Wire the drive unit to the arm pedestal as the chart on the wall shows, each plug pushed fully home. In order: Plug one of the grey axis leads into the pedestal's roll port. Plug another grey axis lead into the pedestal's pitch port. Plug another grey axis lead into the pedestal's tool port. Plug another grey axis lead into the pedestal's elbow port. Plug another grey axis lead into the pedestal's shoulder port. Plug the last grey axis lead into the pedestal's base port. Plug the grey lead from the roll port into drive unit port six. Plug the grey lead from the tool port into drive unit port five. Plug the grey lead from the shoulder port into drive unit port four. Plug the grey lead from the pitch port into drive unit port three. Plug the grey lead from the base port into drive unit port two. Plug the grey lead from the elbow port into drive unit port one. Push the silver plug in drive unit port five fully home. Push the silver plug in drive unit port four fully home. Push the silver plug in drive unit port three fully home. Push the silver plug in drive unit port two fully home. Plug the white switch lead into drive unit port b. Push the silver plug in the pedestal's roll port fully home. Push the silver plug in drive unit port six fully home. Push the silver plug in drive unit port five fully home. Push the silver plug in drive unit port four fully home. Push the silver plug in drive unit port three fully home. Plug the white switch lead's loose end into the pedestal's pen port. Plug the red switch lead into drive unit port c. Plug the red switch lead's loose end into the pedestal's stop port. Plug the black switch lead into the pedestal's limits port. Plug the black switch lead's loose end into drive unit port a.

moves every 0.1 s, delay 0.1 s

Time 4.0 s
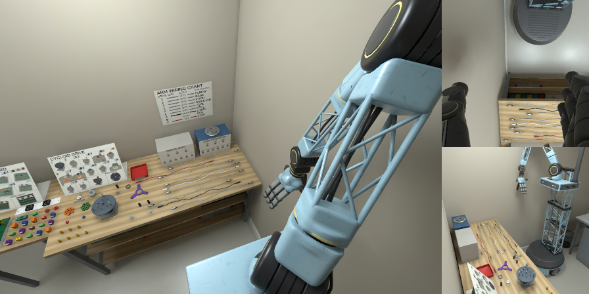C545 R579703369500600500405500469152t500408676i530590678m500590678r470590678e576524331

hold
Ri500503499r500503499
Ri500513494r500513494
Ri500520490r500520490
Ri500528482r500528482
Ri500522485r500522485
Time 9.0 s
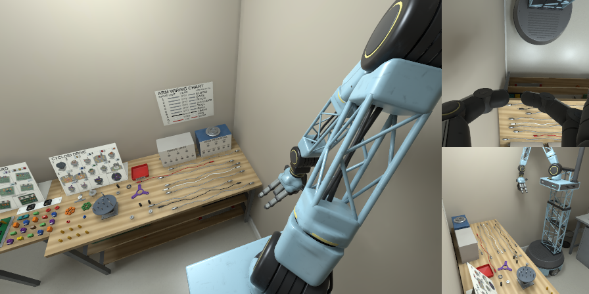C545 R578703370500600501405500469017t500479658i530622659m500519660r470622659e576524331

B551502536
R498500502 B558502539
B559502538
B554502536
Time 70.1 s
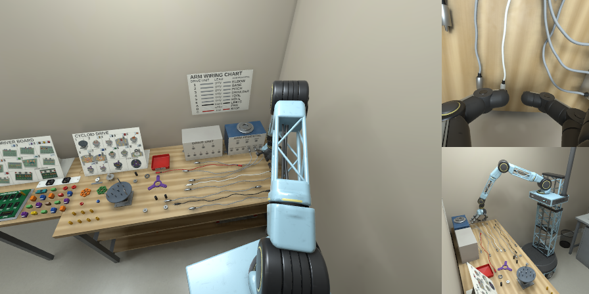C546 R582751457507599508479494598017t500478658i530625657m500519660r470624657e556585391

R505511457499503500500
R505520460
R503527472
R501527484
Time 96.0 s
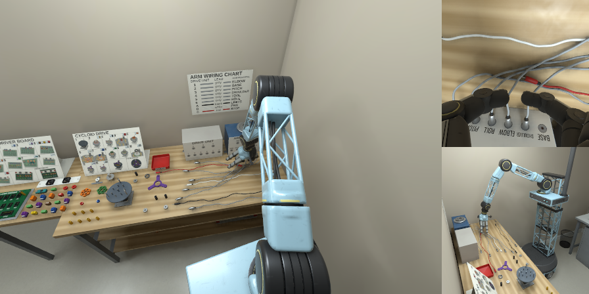C545 R544751461506597524401509489017t500479658i530625657m500519660r470625657e541581391

R519500476499520502500
R520500476499520503500
R520500477499519503500
R521500477499519503500
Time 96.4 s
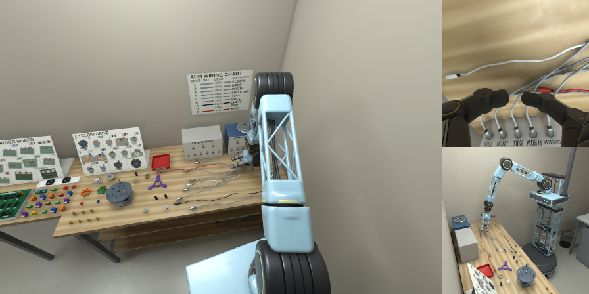C545 R553751450509597521402505520017t500479658i530625657m500519660r470625657e541577389

R520500477499519503500
R520499478499520502500
R521500478499520502500
R521500478499519503500
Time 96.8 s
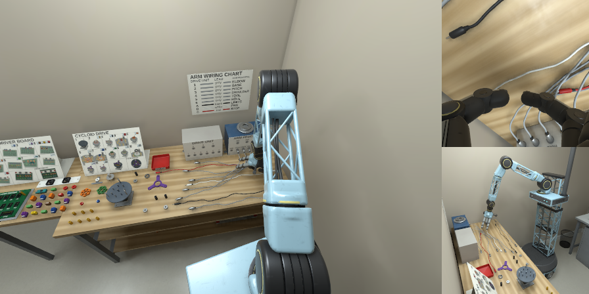C545 R560751442510598518410502543017t500479658i530625657m500519660r470625657e543575388

R521500477499519503500
R522500478499519503500
R521501478499520503500
R521501478500520503500
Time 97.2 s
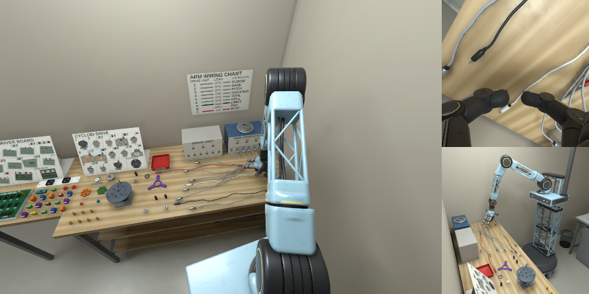C545 R571751432510598514427498569017t500479658i530625657m500519660r470625657e551572386

R521501478500519503500
R521502478499519502500
R521503478499519503500
R521505479499520503500
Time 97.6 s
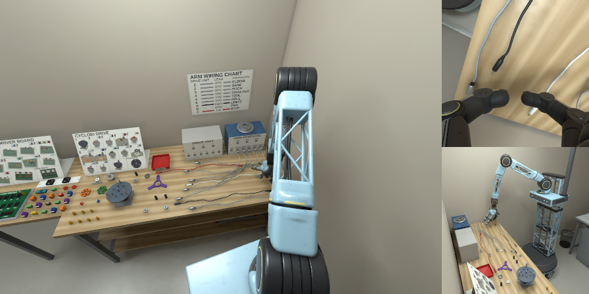C545 R579752423510599511449496586017t500479658i530625657m500519660r470625657e558572385

R522506479499520503500
R520509478499519503500
R519511479500518502500
R517516481500515502500
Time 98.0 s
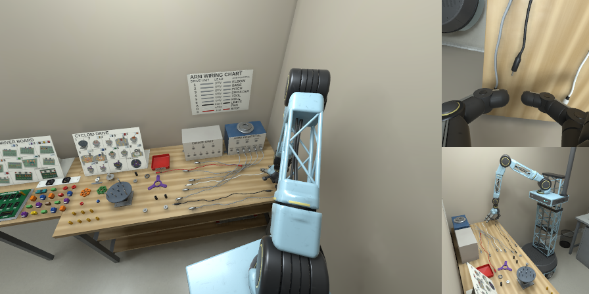C546 R586755415509599508471495596017t500479658i530625657m500519660r470625657e565573384

R515521483500510502500
R512521486500505501500
R509516490
R504509494
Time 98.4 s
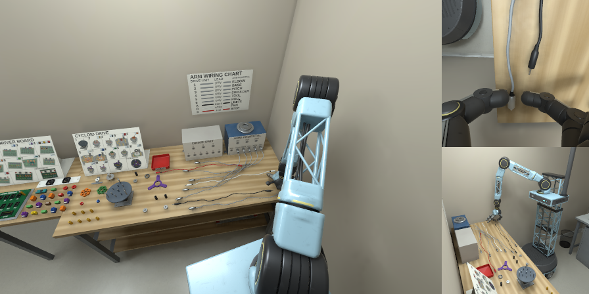C546 R592762408508599507484495599017t500479658i530625657m500519660r470625657e573578384

hold
hold
hold
R503507502
R506513504
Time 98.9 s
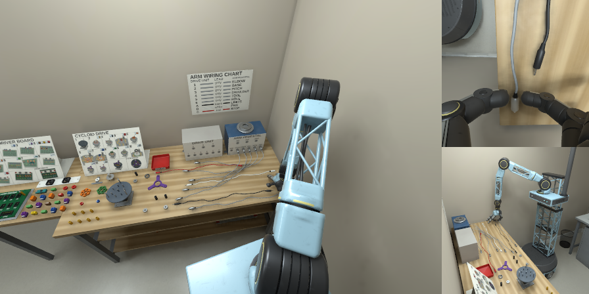C545 R593764408508599507484495599017t500479658i530625657m500519660r470625657e575581385

R507516503
R506512502
hold
hold
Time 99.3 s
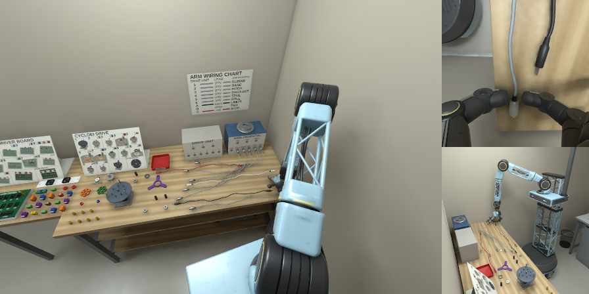C546 R595769409508599506484495599017t500479658i530625657m500519660r470625657e577586386

R500500500
hold
hold
Rt500504500m500497500
Rt500506500m500495500
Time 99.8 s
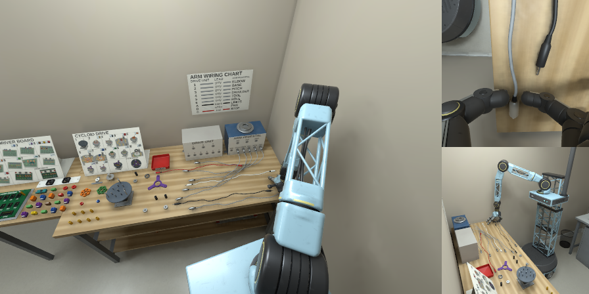C545 R595770409508599507484495599017t500479658i530625657m500519660r470625657e578586386

Rm500495500
Rt500504500m500495500
Rt500503500m500495500
Rt500503500m500495500
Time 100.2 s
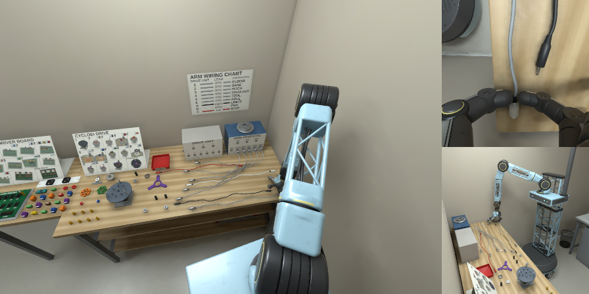C545 R595770409508599507484495599006t500484658i530625657m500513660r470625657e578586386

Rt500504500m500495500
Rt500499500m500495500
Rt500503498i500499501m500494497
Ri500496503m500494496r500498502
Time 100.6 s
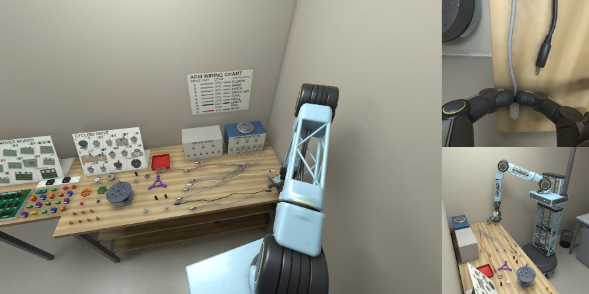C545 R595770409508599507484495599001t500485659i530625657m500510661r470625657e578586386

Rt500504498i500495504r500497503
Rt500504498i500495504m500495497
Ri500497503r500497502
hold
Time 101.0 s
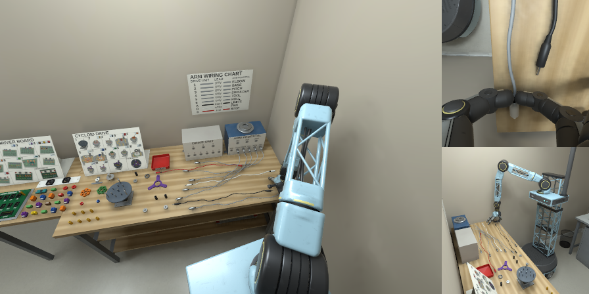C545 R595770409508599507484495599000t500486658i530620661m500509660r470622659e578586386

Ri500498502r500498501
Ri500499500r500497502
R500498500i500501499
R500496500i500500499
R500494500
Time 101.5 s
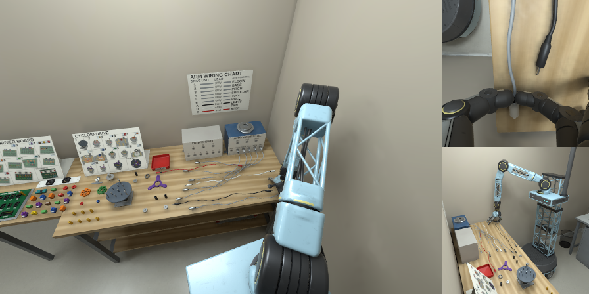C545 R595769409508599507484495599000t500486658i530618662m500509660r470618662e578586386

R500491500i500499501
R500487500
R500484500
R500487500
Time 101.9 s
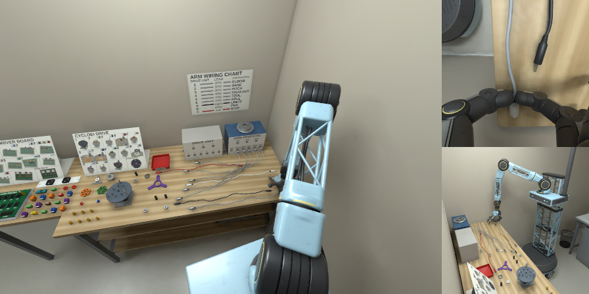C546 R595766409508599507484495599000t500486658i530618662m500509660r470617662e577583385

R500493500
hold
R500500500
hold
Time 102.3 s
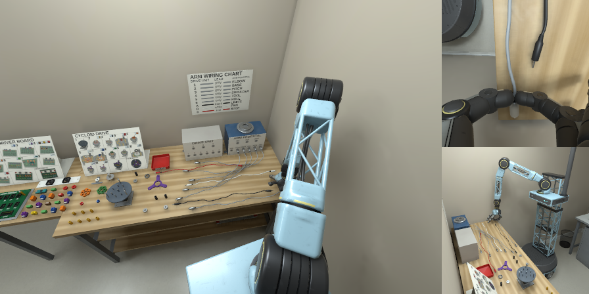C546 R595763409508599507484495599000t500486658i530617663m500509660r470617662e577580384

R499498500499499500500
R492490505499496500500
R485482510500492499500
R478479515500487498500
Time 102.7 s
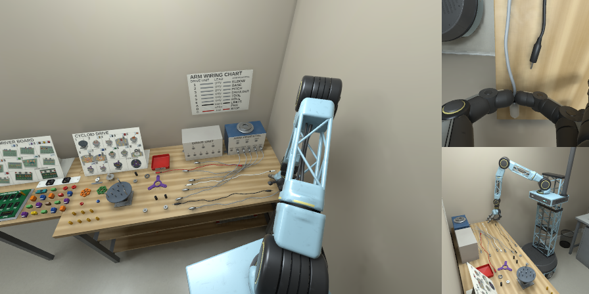C546 R593760410507600506480495598000t500486658i530617663m500509660r470617663e575579383

R475483517499484498500
R473488520499481498500
R473492519499481498500
R471494520500481498500
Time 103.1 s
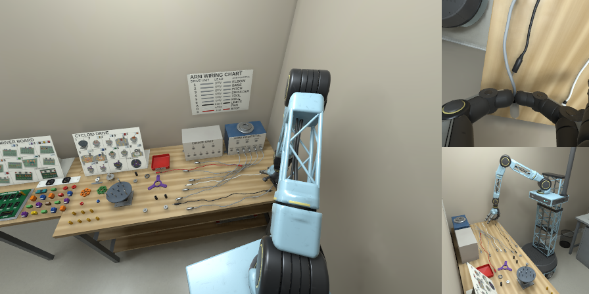C545 R582754418509599508455497589000t500486658i530617663m500509660r470617663e562573384

R470496520500481497500
R470498520499481497500
R471499521499481498500
R471499521500481498500
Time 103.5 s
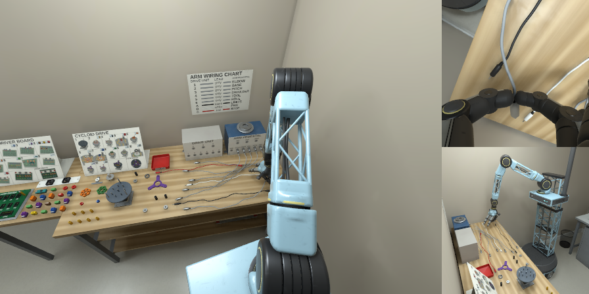C545 R572753425510599509435500576000t500486658i530617663m500509660r470617663e553573386

R471500520500481498500
R470500521500481498500
R470501521500481498500
R472501521500481498500e478506504
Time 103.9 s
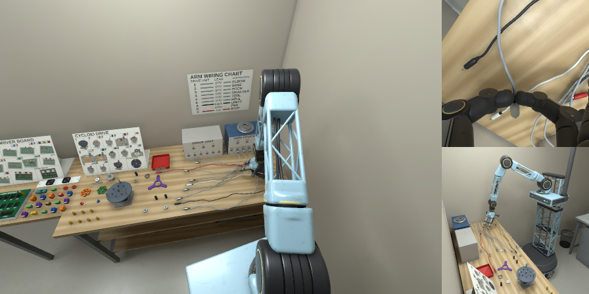C545 R558753435510599512415502553000t500486658i530617663m500509660r470617663e543575388

R471501520500481498500
R471500521500481498500
R471501521499481498500
R473501522500481498500
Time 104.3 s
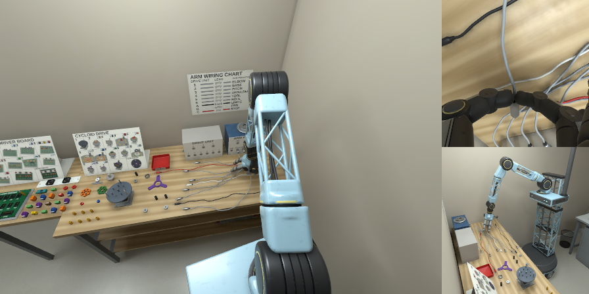C545 R548753443509599513405505531000t500486658i530617663m500509660r470617663e537577389

R472502522500481498500
R472502522500481498500
R473502523500481498500
R473503524500481498500
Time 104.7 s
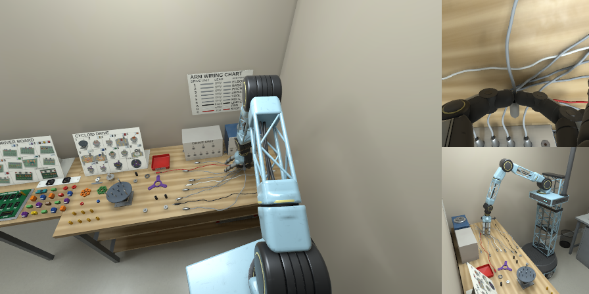C545 R535754453508599515400508501000t500486658i530617663m500509660r470617663e532581391

R474504526500483498500
R476507534500489499500
R480510540
R486511540
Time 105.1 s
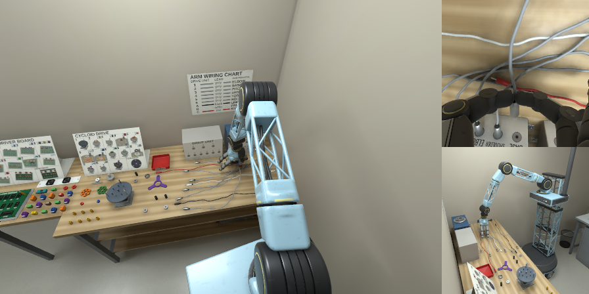C545 R526756464508598516402510484000t500486658i530617663m500509660r470617663e531587393

R492509535
R495504527
R497501520
R499499511
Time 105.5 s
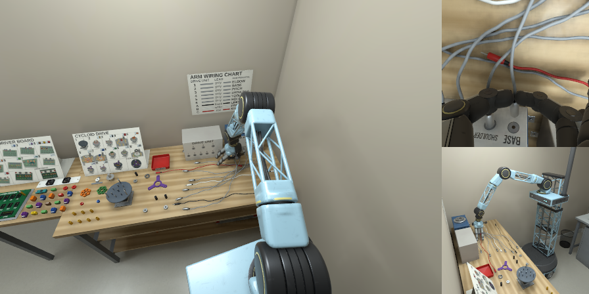C545 R523760477508599515402510484000t500486658i530617663m500509660r470617663e531598396

hold
hold
hold
hold
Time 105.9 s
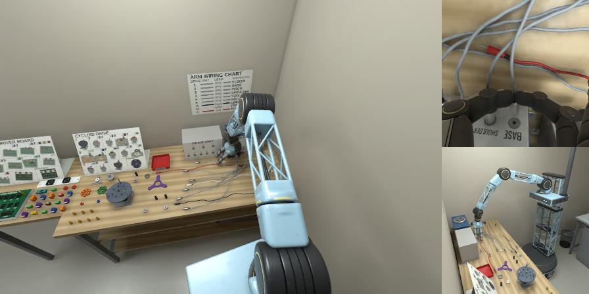C545 R522759479508598516402510485000t500486658i530617663m500509660r470617663e532600397

R500500503502499500500
R499499505503498500500
R499499506
R499499505
R500500505
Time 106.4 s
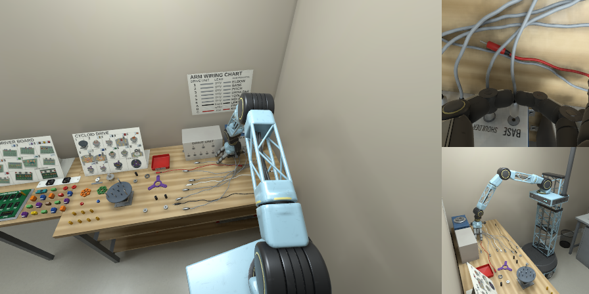C545 R522759481507598519402511483000t500486658i530617663m500509660r470617663e531600397

R500500505
hold
hold
R499499501
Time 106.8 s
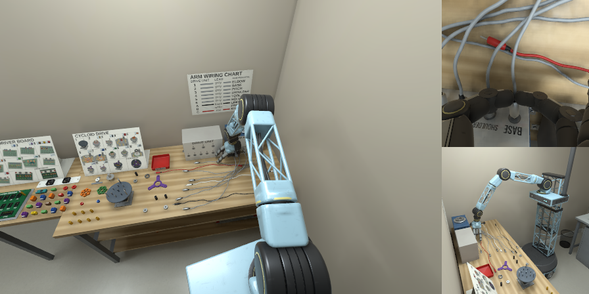C545 R522759482508598518402511483000t500486658i530617663m500509660r470617663e531601397

hold
hold
R499498502502499500500
R498497503503498500500
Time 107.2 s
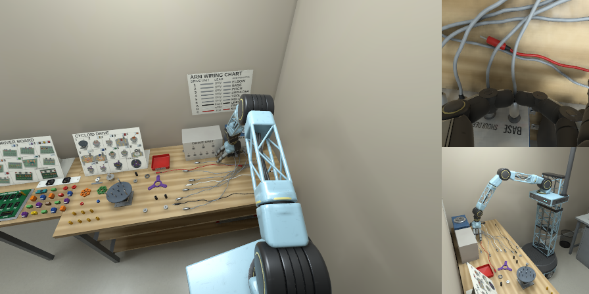C545 R522759482507598519402511483000t500486658i530617663m500509660r470617663e531601397

R496497504503498501500
R496497506503498501500
R497497507503499501500
R496497508
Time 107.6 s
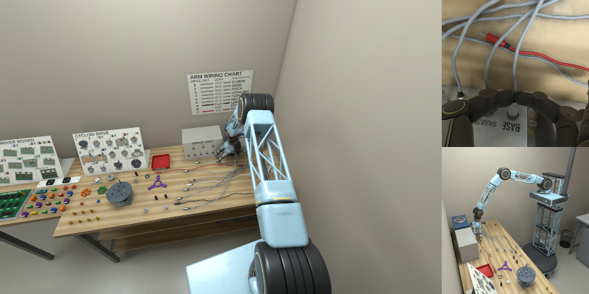C545 R521759483506597523402511481001t500485658i530617663m500509660r470617663e531599397

R496497509502499500500
R497498510501499500500
hold
hold
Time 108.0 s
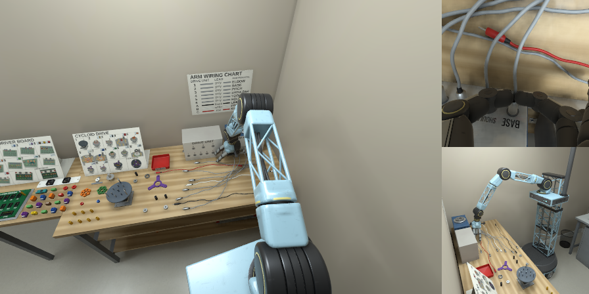C545 R521759484506597524402511481001t500485659i530617663m500509660r470617663e530600397

R499499503
R500500500t500502498i500502499m500499498r500501499
Rt500497499i500505496m500505500r500505496
Rt500494500i500507494m500509500r500507495
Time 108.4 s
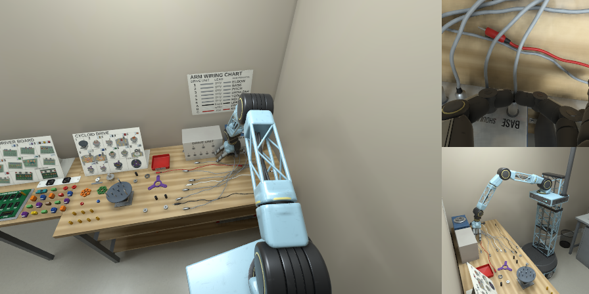C545 R521759484506597524402511481001t500485659i530618663m500509660r470617663e531600397

Rt500494500m500509501
Rt500495500
R500501499t500498500m500503500
R500500499
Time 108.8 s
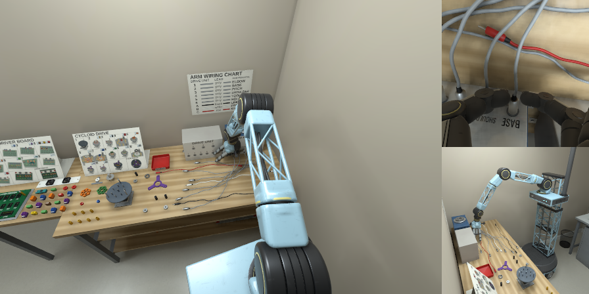C545 R521759484506597524402511481016t500479658i530625657m500519660r470625657e531600397

R500496498
R501490496
R502482490
R501479484
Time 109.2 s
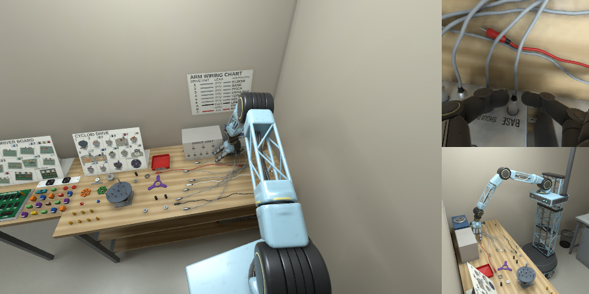C546 R521757483506597524402511481017t500479658i530625657m500519660r470624657e531598396

R496485472
R488494461
R479499454
R474500453499499500500
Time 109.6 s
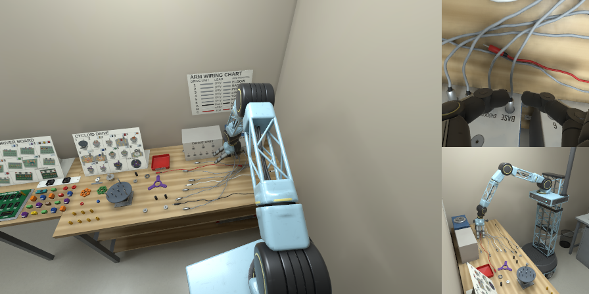C545 R519751473505597525402510481017t500479658i530625657m500519660r470624657e527587392

R470500463498493500500
R469500476497486499500
R469500488496481499500
R467501492496480500500
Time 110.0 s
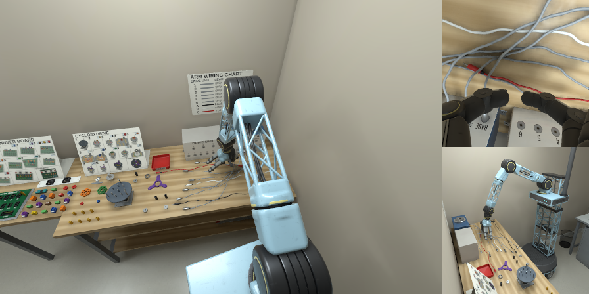C545 R508751458504597524405510471017t500479658i530625657m500519660r470624657e517581389

R467500495496480500500
R467500497496480500500
R466499499496480501500
R466500500496480501500
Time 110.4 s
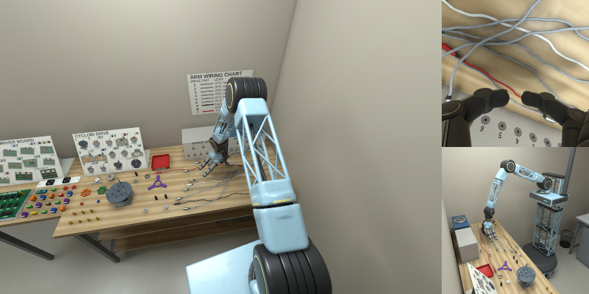C545 R494751455499598519417509445017t500479658i530625657m500519660r470624657e520582390

R466499502497480501500
R466500502497480500500
R466500502497480500500
R466501502496481501500
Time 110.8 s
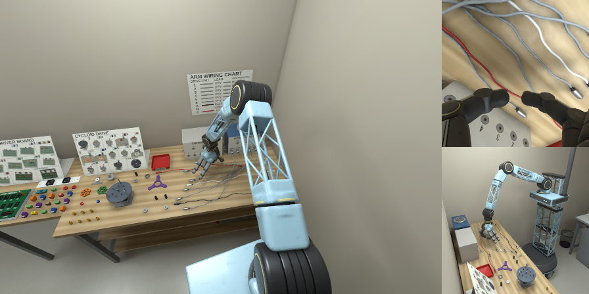C545 R480751455494599513436506423017t500479658i530625657m500519660r470624657e525587392

R466502502496481501500
R466502503496480501500
R465503502497480500500
R465505501497480500500
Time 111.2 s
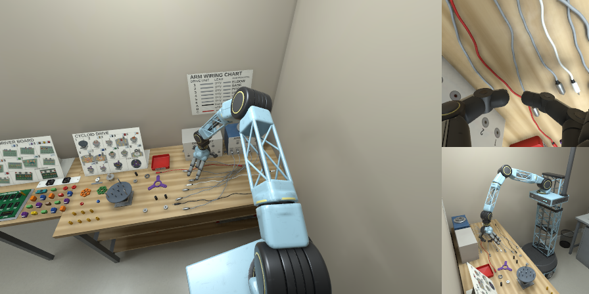C545 R465752456491600504463500407017t500479658i530625657m500519660r470624657e526599396

R466508500497480500500
R468511500497481501500
R471517498497485501500
R475522497498489500500
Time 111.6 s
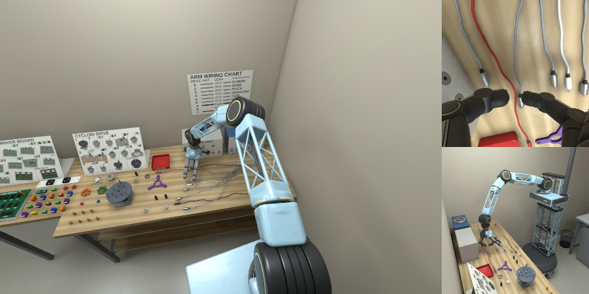C545 R451756456491600497490496401017t500479658i530625657m500519660r470624657e521612398

R481522496500494500500
R487518496
R494510498
hold
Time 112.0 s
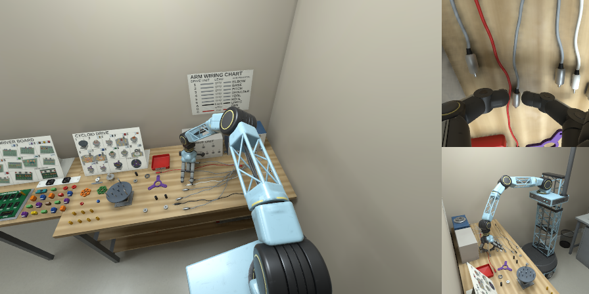C545 R444764454492600495497495400017t500479658i530625657m500519660r470624657e516620398

hold
hold
hold
hold
R501507497t500502500m500499500
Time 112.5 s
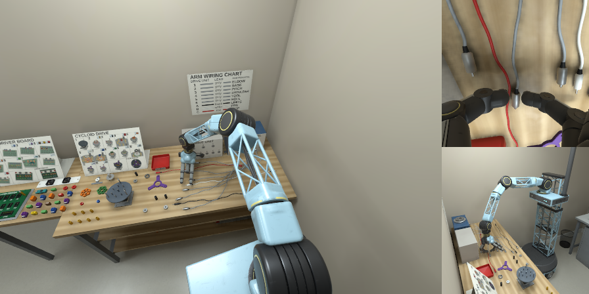C545 R444764455491600495497495400017t500479658i530625657m500519660r470624657e516620398

R501514495t500504498i500498502m500496498r500499501
R499517495t500502500i500499500m500499500r500500499
R496513499t500502499i500499501m500497499r500500499
R497507500t500504498i500497503m500494497r500497502
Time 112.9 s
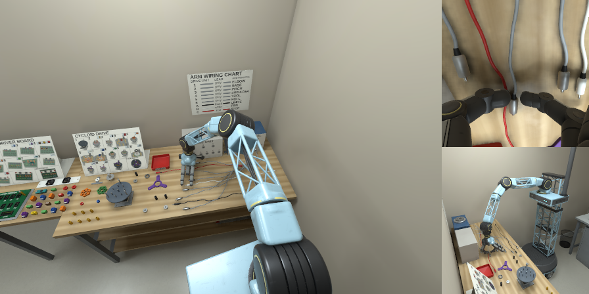C545 R444769453491600495497495400013t500481657i530624657m500517659r470624658e515622398

Rt500506497i500495504m500490495r500495504
Rt500498502i500503497m500502502r500503497
Ri500505495m500505503r500505496
Rt500495503i500504497
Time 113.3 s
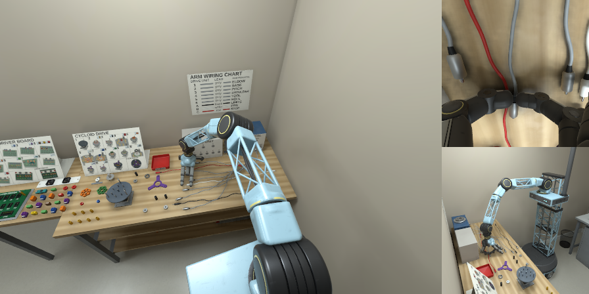C545 R443770453491600495497495400003t500485656i530620661m500511656r470615665e514624398

Rt500495503i500502498
Rt500495503r500505496
Rt500500502m500498500r500504496
Rt500504501m500496500
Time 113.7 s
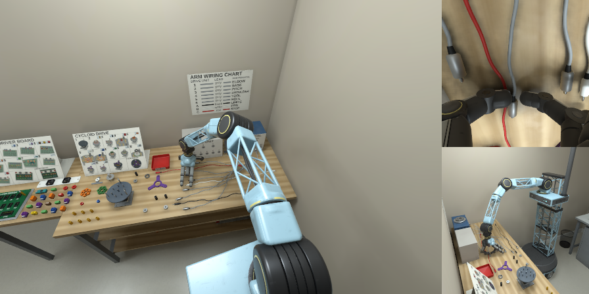C545 R443770453491600495497495400011t500482657i530624657m500517660r470621660e514624398

hold
Rt500504501m500496501
Rt500503501m500496501
Rt500503501m500495500
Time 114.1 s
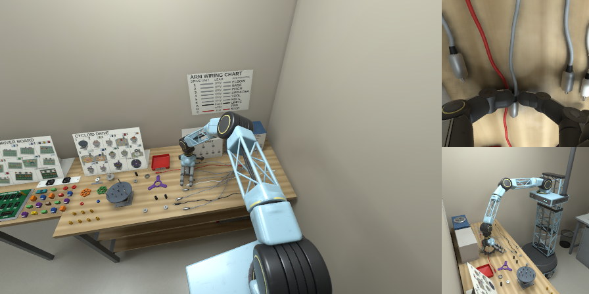C545 R443770453491600496497495400004t500486657i530624657m500513660r470620661e514624398

Rt500503501m500495500
Rt500499500m500494499
R500502498499500500500t500502498i500499501m500494496r500504497
Rt500503498i500496503m500493496r500502498
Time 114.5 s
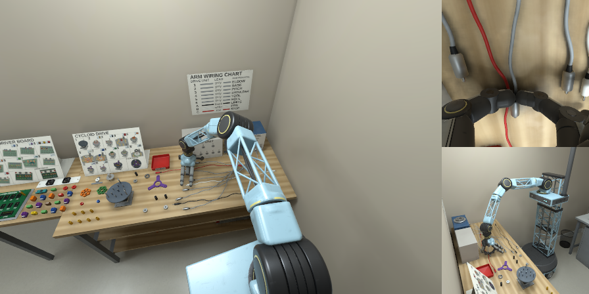C545 R443770454491600496497495400000t500487658i530624657m500510662r470620661e514624398

Ri500495504r500501499
Ri500495504r500499501
Ri500497503r500496503
Ri500497503r500497502
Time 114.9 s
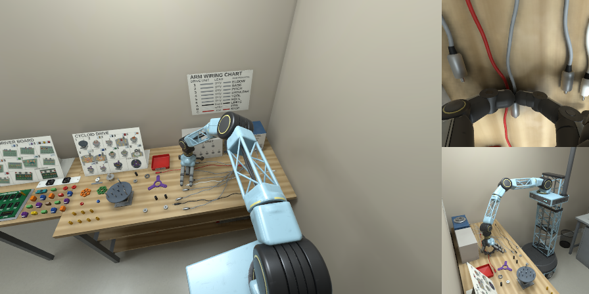C545 R443770453491600495497495400000t500487657i530620660m500509661r470622660e514624398

Rr500499501
Rr500499501
hold
R500500500r500499500
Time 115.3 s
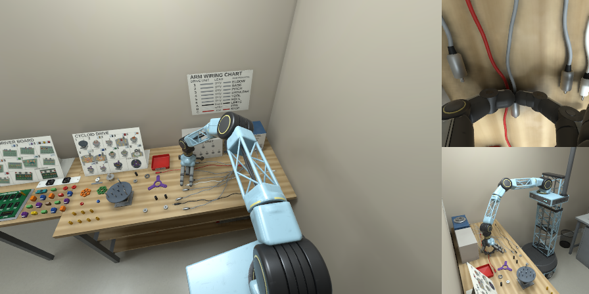C545 R443770453491599495497495400000t500487657i530619662m500509661r470620661e514624398

R500497500r500500499
R500492500r500499500
R500488500
R500485500
